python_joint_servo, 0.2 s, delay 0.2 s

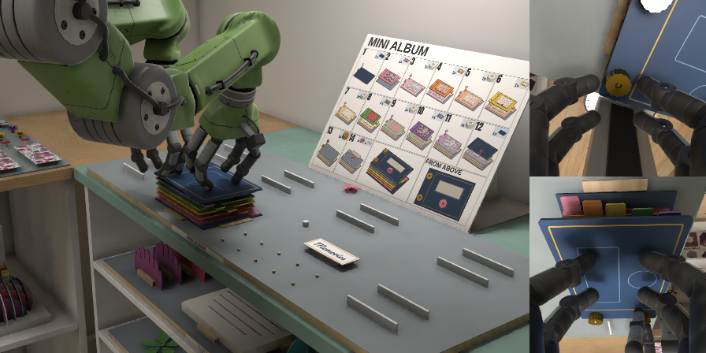R joints -28 -25 60 68 162 112 -5, 400 62 883, 1 37 -93, -100 2 0, 36, tips 18 -26 146, 18 26 146, -18 26 147, -18 -26 147. L joints -5 -60 95 57 42 -119 153, 350 169 879, -7 -2 -100, 30 -95 0, 31, tips 18 23 146, 18 -23 146, -18 -23 147, -18 23 146. Torso joints 767. Base. Camera -225 -936 1277, 55 77 -32, 81 -58 1
right.servo_j([-0.485, -0.443, 1.048, 1.192, 2.828, 1.962, -0.096])
right.gripper.move(0.036)
right.move_thumb(0.018, -0.026, 0.146)
right.move_index(0.018, 0.026, 0.146)
right.move_middle(-0.018, 0.026, 0.147)
right.move_ring(-0.018, -0.026, 0.147)
left.servo_j([-0.084, -1.043, 1.659, 1.000, 0.727, -2.074, 2.665])
left.gripper.move(0.031)
left.move_thumb(0.018, 0.023, 0.146)
left.move_index(0.018, -0.023, 0.146)
left.move_middle(-0.018, -0.023, 0.147)
left.move_ring(-0.018, 0.023, 0.146)
torso.move(0.767)
base.move(0.000, 0.000, 0.000)

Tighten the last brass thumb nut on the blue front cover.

right.servo_j([-0.485, -0.445, 1.044, 1.194, 2.832, 1.953, -0.092])
right.gripper.move(0.038)
right.move_index(0.018, 0.028, 0.148)
left.servo_j([-0.082, -1.052, 1.675, 0.986, 0.727, -2.056, 2.768])
left.move_index(0.018, -0.024, 0.146)
